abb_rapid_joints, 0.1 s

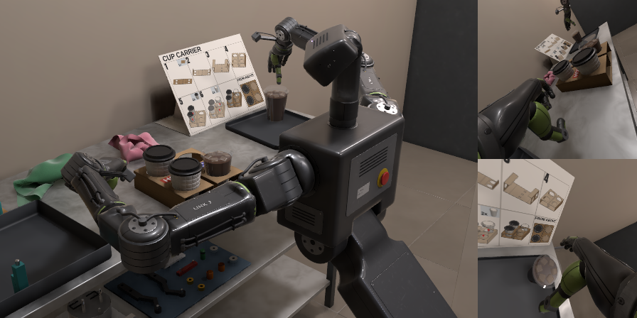R joints 105 48 -91 49 67 -76 41, 635 -510 174, -1 1 -100, 77 -64 -1, 96, tips 15 -23 117, 21 117 118, 4 117 119, -13 118 115, -28 115 94. L joints 59 83 -53 100 132 -55 -55, 460 324 112, 20 -31 -93, -50 79 -37, 30, tips 16 -16 107, 16 -78 108, 6 -43 74, -10 -40 66, -21 -39 60. Torso joints 304. Base. Camera -650 1088 842, 61 -66 -44, -74 -67 0
T_ROB_R: MoveAbsJ [104.7,48.1,-90.7,48.9,67.5,-76.0,40.8], vmax, fine, tool0;
T_ROB_R: g_MoveTo 96.0;
T_ROB_R: Set_thumb [15.3,-23.4,117.4];
T_ROB_R: Set_index [21.2,116.8,117.5];
T_ROB_R: Set_middle [3.8,117.4,118.7];
T_ROB_R: Set_ring [-12.7,117.7,115.2];
T_ROB_R: Set_little [-27.9,114.6,94.5];
T_ROB_L: MoveAbsJ [58.8,82.9,-53.3,99.6,131.7,-55.0,-54.8], vmax, fine, tool0;
T_ROB_L: g_MoveTo 30.0;
T_ROB_L: Set_thumb [16.3,-15.7,107.0];
T_ROB_L: Set_index [15.9,-78.0,107.7];
T_ROB_L: Set_middle [6.4,-43.4,74.2];
T_ROB_L: Set_ring [-9.9,-40.3,66.1];
T_ROB_L: Set_little [-21.3,-39.1,59.7];
Set_torso [304.5];
Set_base [0.0,0.0,0.0];

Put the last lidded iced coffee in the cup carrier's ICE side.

T_ROB_R: MoveAbsJ [104.5,47.6,-90.8,48.3,66.9,-75.4,41.0], vmax, fine, tool0;
T_ROB_R: Set_thumb [15.4,-22.7,118.2];
T_ROB_R: Set_middle [3.8,117.3,118.8];
T_ROB_R: Set_ring [-12.6,117.9,115.6];
T_ROB_R: Set_little [-27.8,114.6,94.4];
T_ROB_L: MoveAbsJ [58.8,82.9,-53.2,99.6,131.8,-55.0,-54.9], vmax, fine, tool0;
T_ROB_L: Set_thumb [16.6,-16.1,106.1];
T_ROB_L: Set_index [15.9,-78.0,107.6];
T_ROB_L: Set_middle [6.4,-43.5,74.6];
T_ROB_L: Set_ring [-9.9,-40.2,66.5];
T_ROB_L: Set_little [-21.3,-39.0,59.0];
Set_base [0.0,-0.1,0.0];
